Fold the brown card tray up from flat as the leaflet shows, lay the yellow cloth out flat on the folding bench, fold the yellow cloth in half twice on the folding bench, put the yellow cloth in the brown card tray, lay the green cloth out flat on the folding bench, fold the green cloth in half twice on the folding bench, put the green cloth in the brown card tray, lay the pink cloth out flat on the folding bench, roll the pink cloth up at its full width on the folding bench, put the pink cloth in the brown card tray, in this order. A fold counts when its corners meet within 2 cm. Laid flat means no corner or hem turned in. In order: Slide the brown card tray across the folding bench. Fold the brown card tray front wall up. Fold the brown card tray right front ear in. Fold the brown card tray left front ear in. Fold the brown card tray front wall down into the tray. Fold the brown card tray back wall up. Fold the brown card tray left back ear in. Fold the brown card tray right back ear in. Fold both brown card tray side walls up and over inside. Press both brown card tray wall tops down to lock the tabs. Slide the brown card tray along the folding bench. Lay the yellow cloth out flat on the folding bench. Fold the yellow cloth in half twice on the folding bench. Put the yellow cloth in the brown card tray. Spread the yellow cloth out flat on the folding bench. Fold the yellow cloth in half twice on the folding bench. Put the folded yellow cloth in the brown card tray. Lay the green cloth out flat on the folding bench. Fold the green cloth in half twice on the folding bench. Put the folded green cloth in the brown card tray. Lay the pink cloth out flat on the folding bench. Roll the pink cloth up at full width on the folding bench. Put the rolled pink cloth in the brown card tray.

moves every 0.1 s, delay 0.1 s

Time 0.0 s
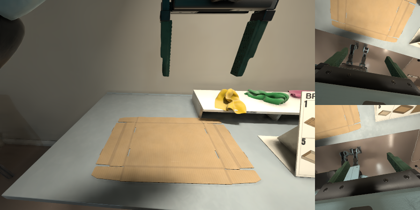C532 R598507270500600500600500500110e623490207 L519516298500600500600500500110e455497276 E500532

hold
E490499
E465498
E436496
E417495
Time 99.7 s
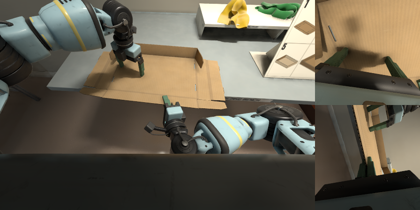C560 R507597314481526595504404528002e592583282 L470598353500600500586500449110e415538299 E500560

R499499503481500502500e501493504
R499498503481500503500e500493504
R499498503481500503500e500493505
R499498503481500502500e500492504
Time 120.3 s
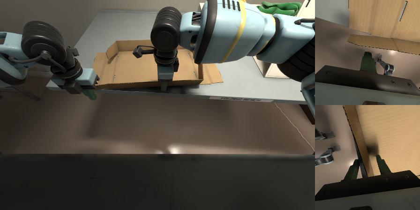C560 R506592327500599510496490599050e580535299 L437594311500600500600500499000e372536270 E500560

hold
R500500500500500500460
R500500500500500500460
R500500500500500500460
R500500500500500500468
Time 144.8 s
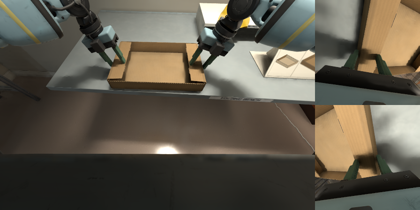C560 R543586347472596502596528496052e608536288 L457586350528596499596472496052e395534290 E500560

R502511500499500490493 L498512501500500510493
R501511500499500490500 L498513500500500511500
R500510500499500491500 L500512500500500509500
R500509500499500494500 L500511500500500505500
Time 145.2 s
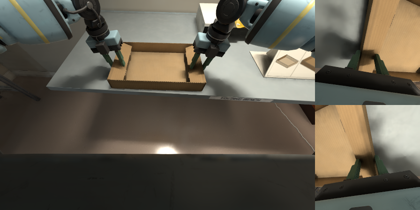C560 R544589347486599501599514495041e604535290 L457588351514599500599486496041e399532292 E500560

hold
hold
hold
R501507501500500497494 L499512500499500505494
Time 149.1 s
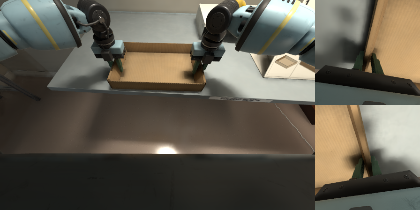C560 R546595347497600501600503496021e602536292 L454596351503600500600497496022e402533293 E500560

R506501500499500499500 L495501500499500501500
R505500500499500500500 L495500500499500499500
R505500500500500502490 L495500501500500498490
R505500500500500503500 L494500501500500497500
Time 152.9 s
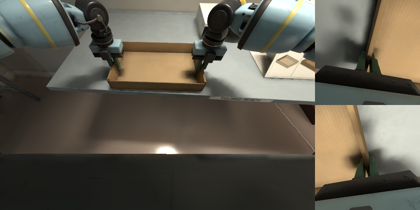C560 R547594346498600500600502496012e602534291 L453595350502600500600498495012e401532293 E500560

R506500500500500501500 L494501501500500498500
R506500501500500502495 L494501500500500499495
R506500501500501499495 L494501500500499501495
R506500500500501496495 L493500501500499504495
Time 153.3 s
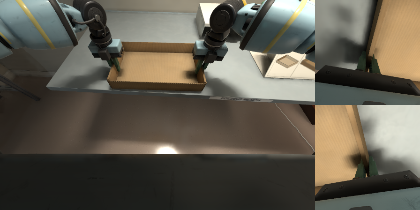C560 R547594346495600500600505496010e603535291 L453595350504600500600496495010e400533292 E500560

R506500500500501494500 L493500501500500506500
R506500501500500494500 L494500501500500507500
R506500501500500495500 L494500500
hold
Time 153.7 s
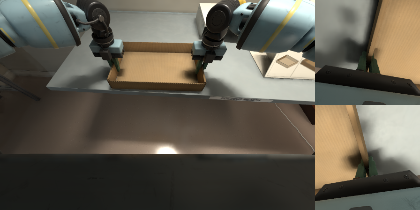C560 R548594346501600500600499496009e601534292 L453595350499600500600501495009e402532293 E500560

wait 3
R505502500 L495502501
R505503500 L495503501
R504505500 L495505501
R504506500 L495506501
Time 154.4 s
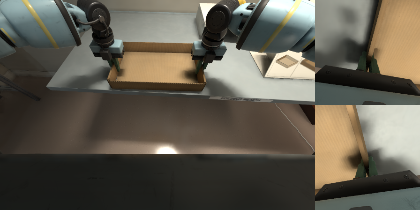C560 R548594346501600500600499496009e601534292 L453595351499600500600501495009e402532293 E500560

R504507500 L495507501
R504509500 L495508501
L495509501
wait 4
R503508500 L496508501500500501500
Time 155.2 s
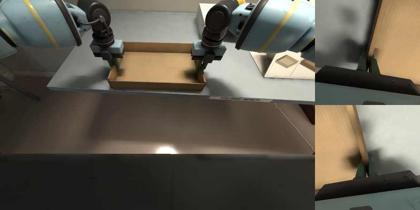C560 R548595347501600500600499496009e601534292 L452595351499600500600501495009e402532294 E500560

R502507500500500500500 L497507501
R501506500 L498506501500500500500
R500505500500500501505 L499505500500500499505
R499505500 L500505500
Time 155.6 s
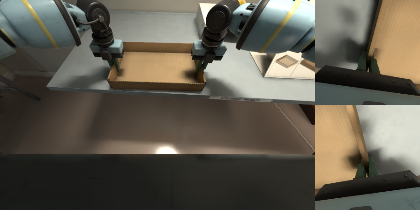C560 R547594347500600500600500496009e601535292 L452595351500600500600500495009e402532293 E500560

R499504500500500500514 L500504501500500500515
hold
R499499501500500500493 L501499501501500500493
hold
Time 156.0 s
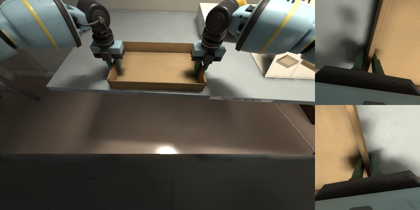C560 R547596346500600500600500496023e601535291 L453596350500600500600500495024e402533293 E500560

R500498500
hold
R500500501500500500505 L500500500500500500505
R500500500
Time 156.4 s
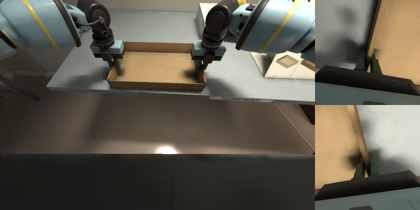C560 R547595346500600500600500496015e601535292 L453595351500600500600500495016e402533293 E500560

L500499500
hold
R500500500500500500506 L500500500500500500505
R500499500 L500500500
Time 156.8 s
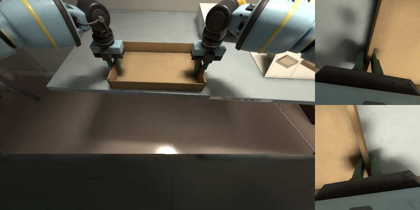C560 R547595346500600500600500496026e601535292 L453595351500600500600500495026e402532293 E500560

hold
hold
hold
R500487500 L499485499
R500473500500500500496 L499471499500500500496
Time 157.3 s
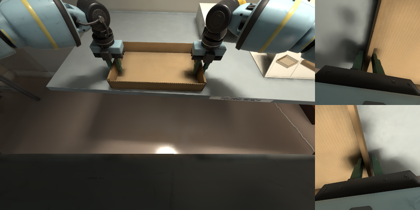C560 R547595346500600500600500496026e601535292 L453595351500600500600500495026e402532293 E500560

R500468499 L499467499
R500472501500500500488 L500473501499500500489
R500484507e495490501 L500485506
R500495512500500500489 L501496512500500500490
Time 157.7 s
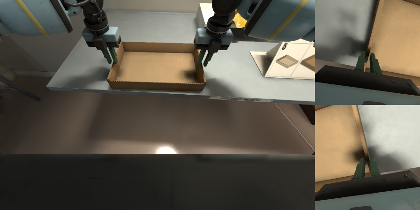C560 R547582347500600500600500496011e601530291 L452582351500600500600500495010e402527292 E500560

R500501514 L502500514
R500502513 L503501513
R500503508 L502502508
R500505503 L500505503
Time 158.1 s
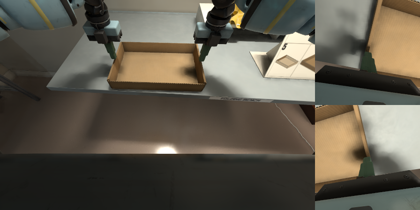C560 R547582352500600500600500496000e597529293 L453582356500600500600500496000e406527294 E500560

R500506500 L499506500
R500505500 L500506500
R501503500
hold
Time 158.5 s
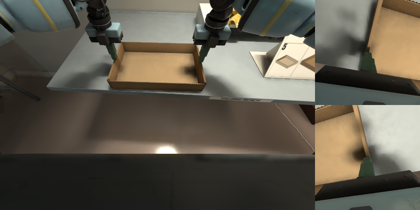C560 R547584353500600500600500496000e597530294 L453584357500600500600500495000e407528295 E500560

hold
hold
R499502500 L500502500
R499503500 L500504500
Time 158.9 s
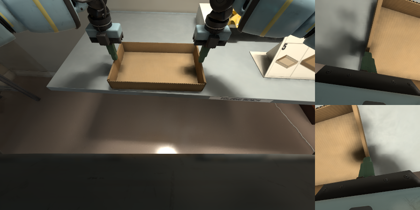C560 R547584353500600500600500496000e597530293 L453584357500600500600500495000e407528295 E500560

R499505500 L500506500
R499506500 L500507500
R499507500 L500509500
R500509501 L500511500
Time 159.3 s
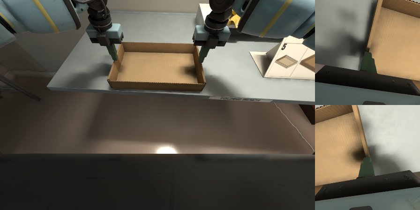C560 R547584353500600501600500496000e597531294 L453584357500600501600500495000e407529295 E500560

hold
hold
hold
hold
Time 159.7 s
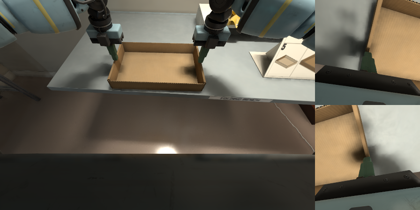C560 R547584353500600501600500496000e597531294 L453584357500600501600500496000e407529295 E500560

R500494500 L498501500
R501480500499500500514 L498493500499500500515
R507472496500500500510e506484496 L498492500
R515474491500499500514 L499495500500500500524
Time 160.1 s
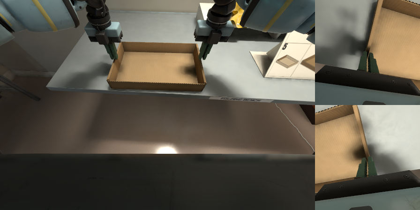C560 R548579352500600500600500496013e597529293 L453583356500600500600500495013e407528294 E500560

R519478489500499500500
R519480490500499500513 L501501500
R519479490 L500509500e499500499
R519479490500499500510 L499518500
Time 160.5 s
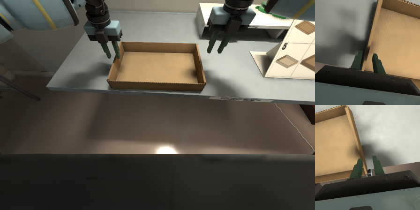C560 R556569348500600500600500497030e603524289 L453583357500600500600500495030e407528295 E500560

R520480490 L500521500
R520481491499499500510 L500520500500500500487
R519480491 L500511501
R518481490500499500500 L500504500
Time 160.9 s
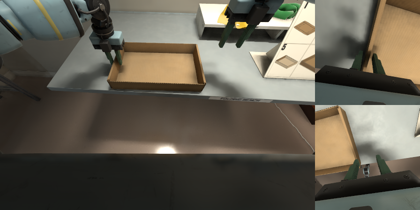C560 R565560344500600500600500499050e610521284 L453591357500600500600500495020e407531295 E500560

R511489493
hold
hold
L500500500500500500490
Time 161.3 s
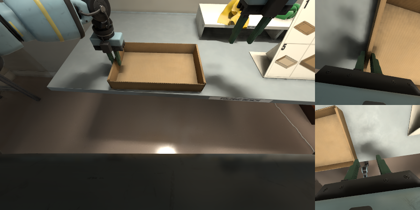C560 R568556342500600500600500500050e613520281 L453592357500600500600500495017e407532295 E500560

L500500500
hold
hold
hold
hold
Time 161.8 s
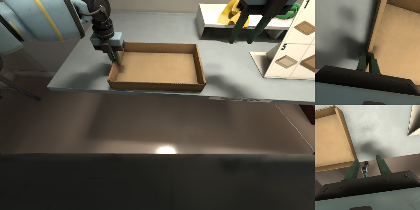C560 R568556342500600500600500499050e613520281 L453592357500600500600500495009e407532295 E500560

hold
L500500500500500500497
L500500500500500500497
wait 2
L500500499
B501500500
L500500498 B502500500
L501500497 B503501500
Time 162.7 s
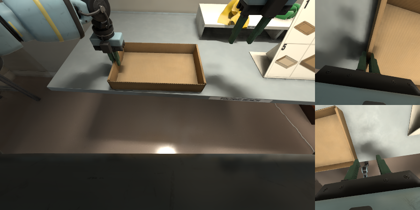C560 R568556342500600500600500499050e613520282 L453592357500600500600500496009e407532295 E500560

L501500496 B504501500
L501500495 B505501500
L502500495 B506502500
L502500494 B507502500
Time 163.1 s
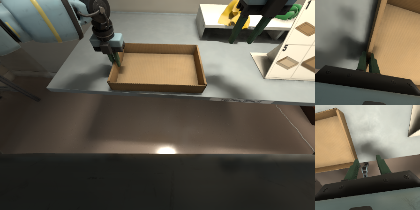C560 R568556342500600500600500499050e613520282 L453592355500600500600500496009e405532295 E500560

L501500492 B507502500
L502500491 B508502500
L503500491 B509502500
L502500490 B510502500
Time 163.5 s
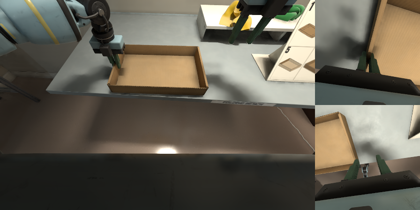C560 R568556342500600500600500499050e613520282 L454592351500600500600500496009e403531294 E500560

L502500489 B511502500
L503500489 B512503500
L503500488 B512503500
L503500487 B512503500
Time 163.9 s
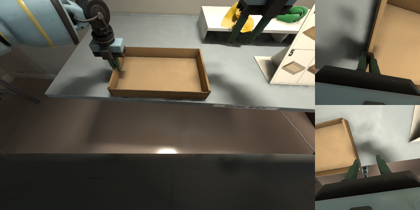C560 R568556342500600500600500499050e613520282 L455592347500600500600500496009e401531292 E500560

L503500486 B513503500
L503500486 B514504500
L503500486 B515504500
L503500486e495496497 B515503500
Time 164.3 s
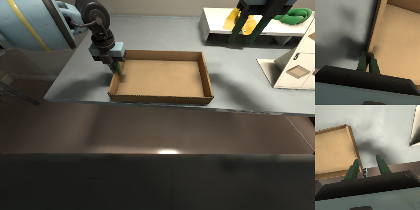C560 R568556342500600500600500499050e613520282 L457592341500600500600500496009e398531291 E500560

Re499496499 L504500485e495495496 B515503500
L504500484 B515504500
L504500483 B516504500
L503500483 B516504500
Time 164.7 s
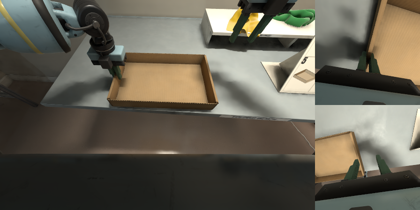C560 R568555341500600500600500499050e613517281 L458591334500600500600500496009e395528289 E500560

L504500484 B516504500
L505500484 B516504500
L504500483 B517504500
L504500483 B517504500
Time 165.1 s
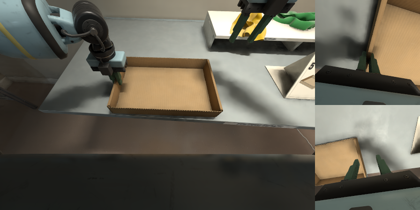C560 R568555341500600500600500499050e613517281 L460591326500600500600500496009e393528288 E500560

L504500484 B516504500
L504500484 B516504500
L504500484 B516504500
L504500484 B516504500
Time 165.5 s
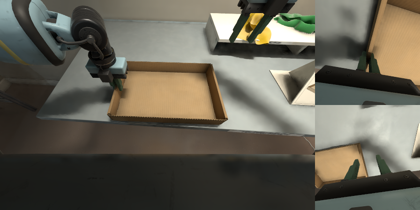C560 R568555341500600500600500499050e613518281 L462591319500600500600500496009e392528287 E500560

L504500484e499496499 B515503500
L503500485e499495499 B515503500
L504500485 B515504500
L503501485 B514504500
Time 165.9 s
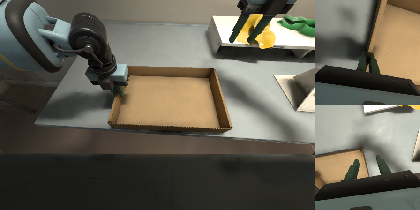C560 R568556342500600500600500499050e613518281 L464591312500600500600500496009e391527286 E500560

L503500486 B514503500
L503500486 B513503500
L503500487 B512503500
L502500488 B512503500
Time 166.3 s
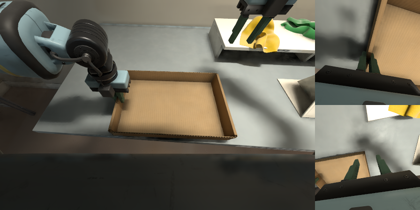C560 R568556342500600500600500499050e613518281 L465591306500600500600500496009e391527286 E500560

R500499500 L502500489 B512503500
L503500490 B511503500
L503500490 B509502500
L502500490 B509502500
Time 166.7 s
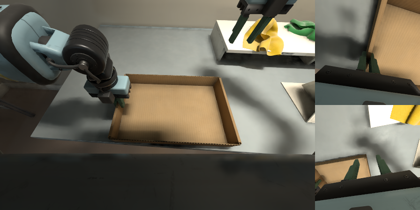C560 R569556342500600500600500499050e613518281 L466591300500600500600500496009e391527286 E500560

L502500491 B508502500
L502500493 B507502500
L501500494 B506501500
L501500495 B506501500
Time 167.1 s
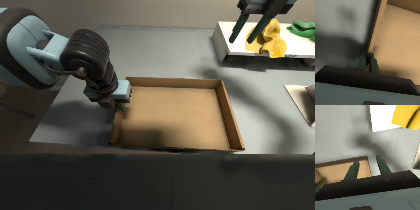C560 R568556342500600500600500499050e613518281 L467591297500600500600500496009e391527286 E500560

L501500495 B505501500
L501500496 B504501500
hold
L500500499 B501500500
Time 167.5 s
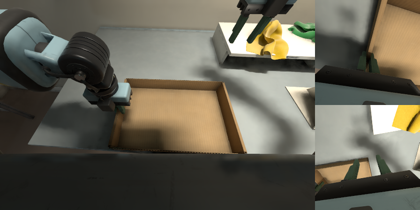C560 R568556342500600500600500499050e613518281 L468591295500600500600500496009e391527286 E500560

L500500499
hold
hold
hold
L510500504
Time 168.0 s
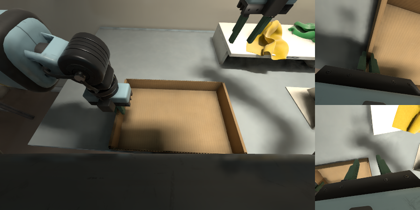C560 R568556342500600500600500499050e613518281 L468591294500600500600500496009e391527286 E500560

L522499509
L532499511
L537499511
L539499511e538498517
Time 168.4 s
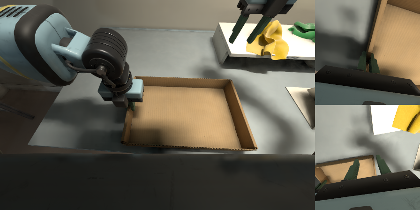C560 R568556342500600500600500499050e613518281 L478591298500600500600500496009e400527291 E500560

L539499511500501500500e539497513
L539499511e539499512
Re501503500 L539500512e539501510
L539502512e538505508
